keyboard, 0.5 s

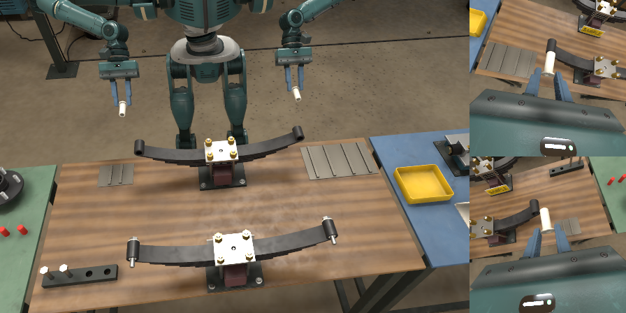R -338 743 828, 9 71 -70, -99 -1 -13, 27. L 201 743 906, 8 71 -70, -99 -1 -12, 27. Base. Camera 1004, 1 77 64, 100 -1 0

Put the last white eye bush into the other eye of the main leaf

R> d33 f69 s19 i1 x27 L> a7 f68 s25 k1 x27
